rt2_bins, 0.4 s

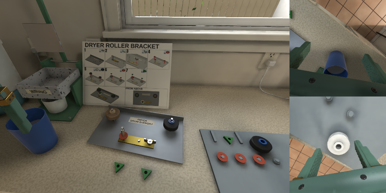R 144 -577 962, 0 0 -100, 43 -90 0, 68. L 416 201 1125, 0 0 -100, 0 100 0, 110. Base. Head -18 36. Camera 175 -27 1326, 77 -25 -59, -31 -95 0

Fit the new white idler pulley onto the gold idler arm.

0 128 128 125 128 128 128 96 128 128 128 128 128 128 0 128 128 128 128 128
